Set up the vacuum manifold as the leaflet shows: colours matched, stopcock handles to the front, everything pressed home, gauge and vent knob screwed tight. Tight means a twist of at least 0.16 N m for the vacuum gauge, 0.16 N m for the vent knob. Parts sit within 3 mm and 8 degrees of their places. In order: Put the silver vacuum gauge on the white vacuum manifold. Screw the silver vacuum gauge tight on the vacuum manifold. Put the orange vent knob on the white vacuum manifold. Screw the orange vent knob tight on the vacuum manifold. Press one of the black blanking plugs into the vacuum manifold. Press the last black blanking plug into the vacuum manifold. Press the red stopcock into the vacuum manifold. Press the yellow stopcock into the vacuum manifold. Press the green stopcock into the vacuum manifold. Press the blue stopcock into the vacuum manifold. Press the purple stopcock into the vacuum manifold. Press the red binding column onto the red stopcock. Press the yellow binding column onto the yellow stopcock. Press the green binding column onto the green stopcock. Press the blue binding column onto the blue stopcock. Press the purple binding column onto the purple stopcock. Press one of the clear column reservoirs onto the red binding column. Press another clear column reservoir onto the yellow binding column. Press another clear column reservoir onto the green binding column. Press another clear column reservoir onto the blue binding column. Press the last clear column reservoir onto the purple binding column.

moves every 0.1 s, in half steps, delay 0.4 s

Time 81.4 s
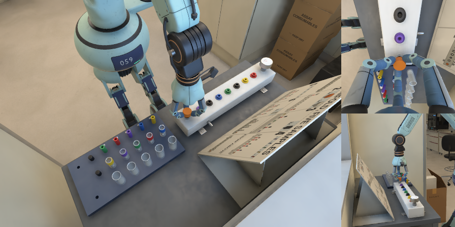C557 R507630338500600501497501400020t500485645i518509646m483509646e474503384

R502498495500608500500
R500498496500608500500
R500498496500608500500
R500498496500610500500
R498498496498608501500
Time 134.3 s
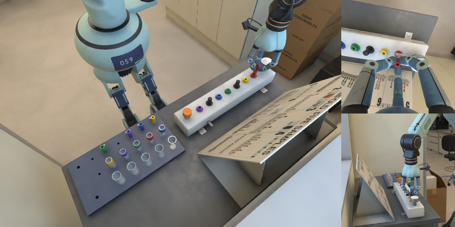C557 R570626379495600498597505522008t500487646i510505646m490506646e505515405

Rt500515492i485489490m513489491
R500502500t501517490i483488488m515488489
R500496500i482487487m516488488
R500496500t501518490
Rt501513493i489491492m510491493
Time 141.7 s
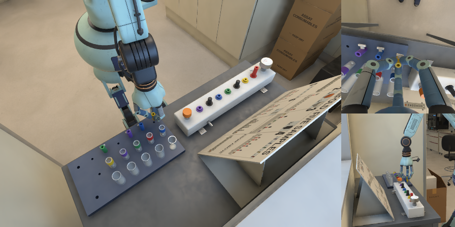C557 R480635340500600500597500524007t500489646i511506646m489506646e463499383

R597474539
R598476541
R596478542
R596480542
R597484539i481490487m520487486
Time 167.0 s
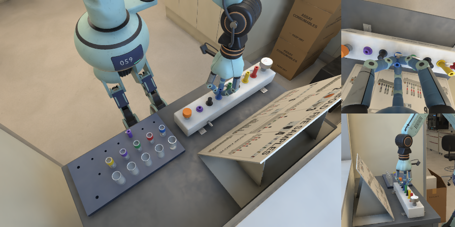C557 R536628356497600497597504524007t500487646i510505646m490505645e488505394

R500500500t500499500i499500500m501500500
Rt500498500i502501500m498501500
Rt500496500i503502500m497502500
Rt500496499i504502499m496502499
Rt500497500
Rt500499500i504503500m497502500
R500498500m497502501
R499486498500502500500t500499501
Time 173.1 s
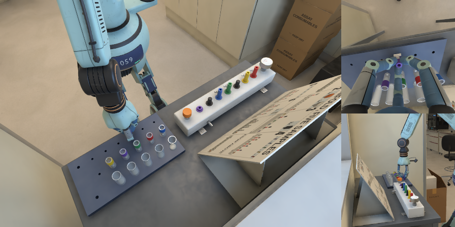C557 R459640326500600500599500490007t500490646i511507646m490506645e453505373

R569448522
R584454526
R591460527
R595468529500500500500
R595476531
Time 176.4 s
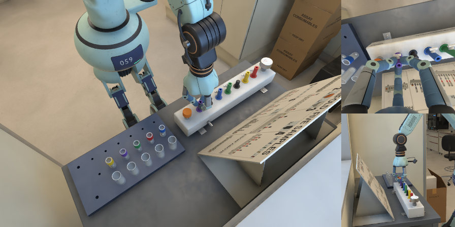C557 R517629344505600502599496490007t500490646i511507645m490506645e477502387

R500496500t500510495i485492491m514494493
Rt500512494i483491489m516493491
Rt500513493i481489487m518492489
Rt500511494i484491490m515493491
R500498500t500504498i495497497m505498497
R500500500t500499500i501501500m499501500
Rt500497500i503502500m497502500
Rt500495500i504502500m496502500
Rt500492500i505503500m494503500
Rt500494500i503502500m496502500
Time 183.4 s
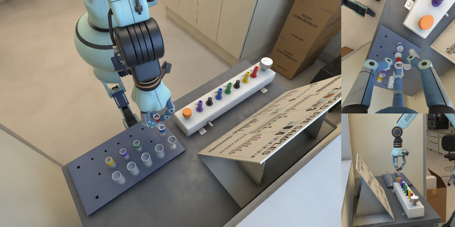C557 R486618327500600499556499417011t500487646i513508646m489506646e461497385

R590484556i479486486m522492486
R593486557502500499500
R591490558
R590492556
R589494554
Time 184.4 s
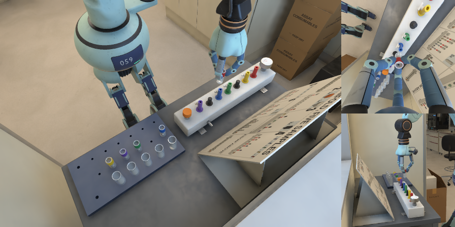C557 R536608358499600500556500417011t500487646i514508646m489506646e478495400

R576510550
R562512541
R549516532
R531518518
R516518510
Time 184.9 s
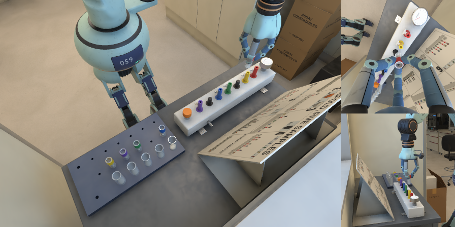C557 R560609373499600500556500417011t500487646i514507647m489506646e491501404

R506512504i478488485m522493487
hold
hold
hold
hold
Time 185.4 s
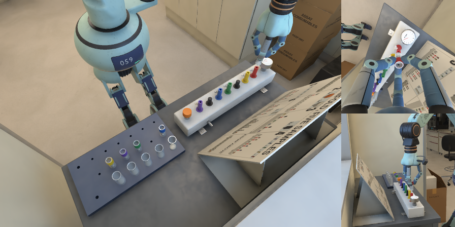C557 R570613380500600500556500417011t500487646i514507647m489506646e499508406

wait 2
R497502499501500497500
R497506499500500496500
R497508499
R499512498499500498500
R499514498
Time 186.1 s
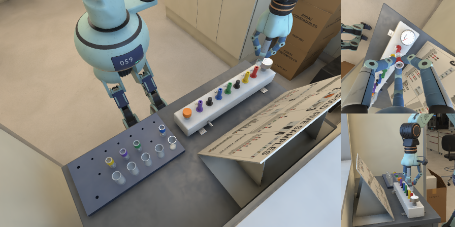C557 R570613380500600500556500417012t500487646i514508646m490507646e499508406

R500514500t501514493i476488485m521492487
R502516499
R502516499
R500512500
hold
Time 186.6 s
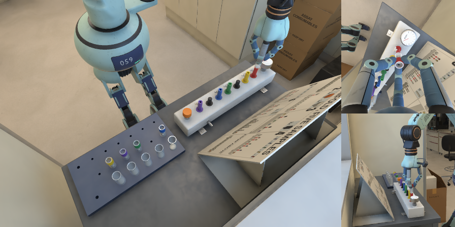C557 R569616379503600500556498417012t500487646i514508646m490507646e499508406

R502506499
R502502499
hold
hold
R500502500t501510495i481491489m516494491
R500500500t500504498i493497497m506498497
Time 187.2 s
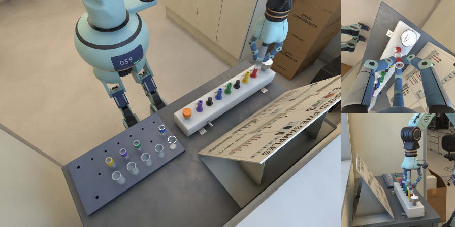C557 R569618379503600500556498417011t500487646i514508646m490507646e499509406

Rt500499500i501500500m499500500
Rt500497500i503501500m498502500
Rt500495500i504502500m496503500
Rt500492500i506504500m492505500
Ri504503500
Ri501501500m496502500
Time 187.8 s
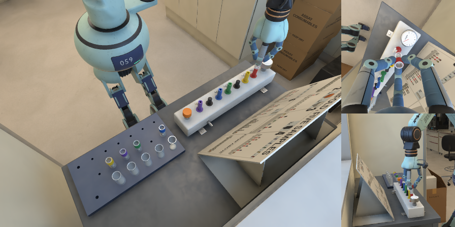C557 R569617379503600500556498417015t500485646i516508647m488507646e499508406

R500498500t500499500
R500484500
R499468498500496500500
R490454494500486500500
R478448486500476500500
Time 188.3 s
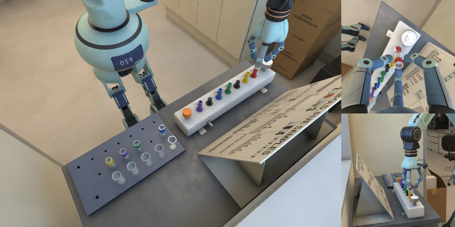C557 R569618379503600500556498417030t500477646i520511647m481512646e499508406

R455454471500474500500
R432466456499474503500
R418482447499474503500
R412494443501474502500
R412500443501474502500
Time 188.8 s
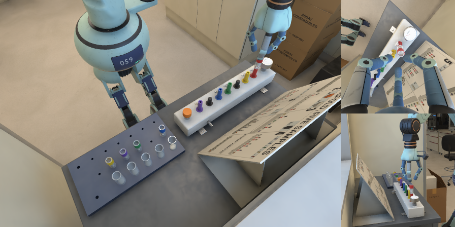C557 R566607377503600500566498425029t500477646i520511647m481512646e495504406

R413502445499474503500
R413506445498474501500
R411508441498474501500
R414510442499474503500
R414512442499474503500
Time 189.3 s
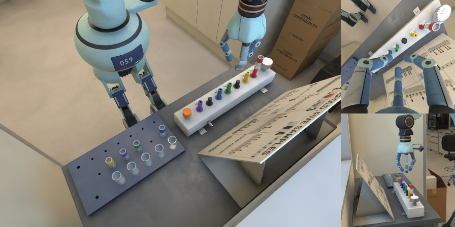C557 R543604362502600501583499444029t500477646i520511647m481512646e481495403

R415516444499474503500
R415516444498474501500
R414518446498474501500
R413520445499474503500
R415522444499474503500
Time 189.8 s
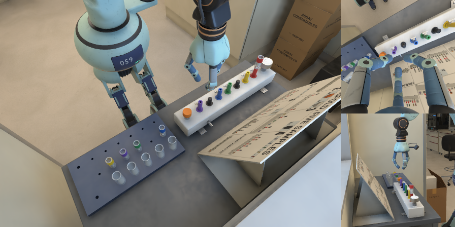C557 R518606346502600500594499466029t500477646i520511647m481512646e471492398

R415522444498474501500
R417522445498474501500
R417522445499474503500
R416524443499474503500
R415526444498474501500
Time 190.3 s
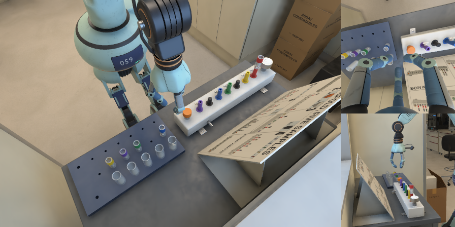C557 R494612331501600501600499491029t500477646i520511647m481512646e463494391

R415528444498474501500
R415530446499474503500
R422532449499474503500
R432530456498476501500
R444528463498478501500
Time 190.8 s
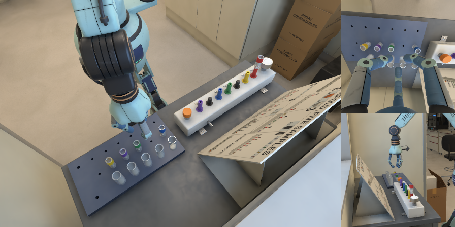C557 R471619315501600501599499516029t500477646i520511647m481512646e456498381

R456526470498484501500
R471526481498490501500
R487522491
R496512497
hold
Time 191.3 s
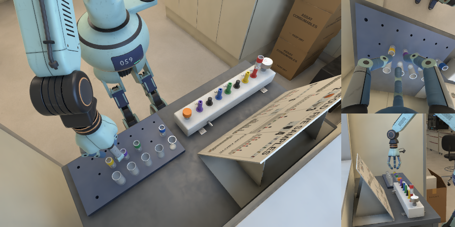C557 R451627303500600501592499538029t500477646i520511647m481512646e448507370

hold
hold
R500500500
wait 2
R500516500
R500530500
R500532500
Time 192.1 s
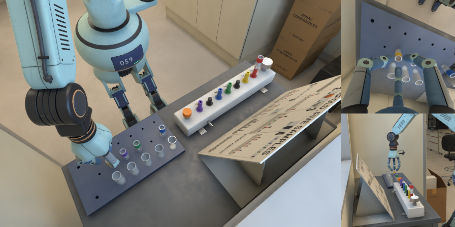C557 R448631301500600500591500541029t500477646i520511647m481512646e446510366

R500526500
R500514500
hold
hold
Rt500504500i495498500m504497500
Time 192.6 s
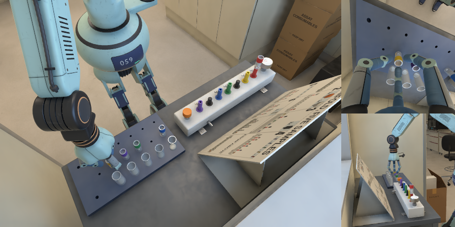C557 R448636301500600500591500541029t500477646i520511647m481512646e447513364

R500502500
Rt500504500i495497500
Rt500504500i495497500m504498500
Rt500504500i495497500m504498500
Rt500504500i495497500m504498500
Rt500501500i499499499m501500500
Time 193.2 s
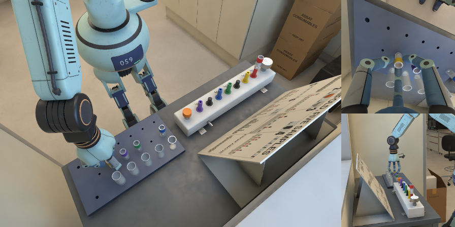C557 R448637301500600500591500541022t500481646i516510647m484509646e447514363

Rt500506497i491495494m509495495
R500500500t500512494i483490489m516490490
Rt500516491i478488485m522487485
Ri479489486m521488486
Ri480490487
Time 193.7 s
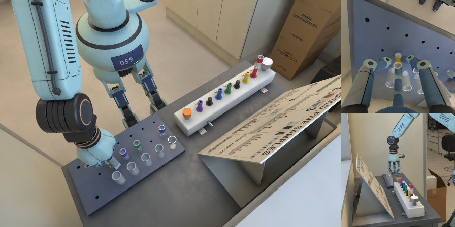C557 R448637301500600500591500541016t500484647i513507647m486508647e447514363

hold
hold
R500484500
R501466502
R504448503
R512438507
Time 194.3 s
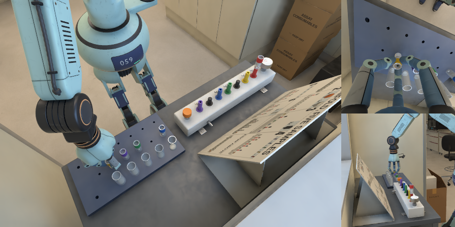C557 R448637301500600500591500541012t500486645i511506646m487507646e447514363

R535436521
R558440536
R575450548
R582462553
R585470554i480491488
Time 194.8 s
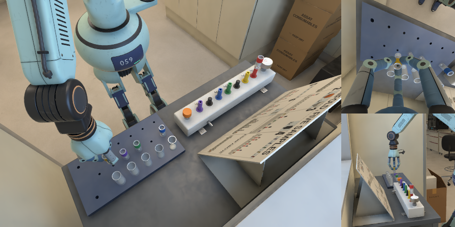C557 R450627302500600500591500541012t500486645i511506646m487507646e447508368

R588474557
R588480557
R589484559
R589486559
R586488558
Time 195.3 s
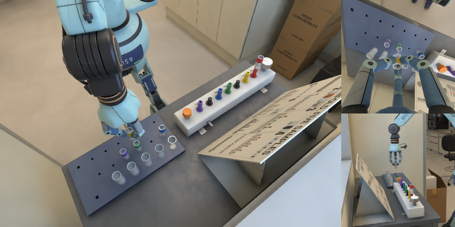C557 R470614315500600499591501541012t500486645i511506646m487507646e455497382

R588490557
R590492556
R590494556
R590494556
R591496558i480492488m522487485
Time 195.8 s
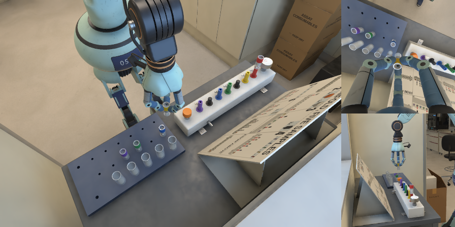C557 R494610331499600499591501541012t500486645i511506646m487507646e463493391

R589498559
R591500558
R590500556
R590502556
R587504555t500513493i482493490m520489487
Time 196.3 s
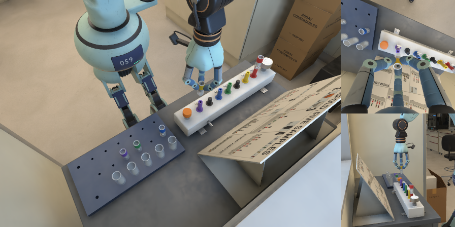C557 R520608347499600500591501541012t500486645i511506646m487507646e472493397

R583508555t500514492i480492488m522488485
R575508548t500513493i482493490m520489487
R564512540t499511495i484495492m518489489
R549516532t499509496i486496493m516490490
R530518521
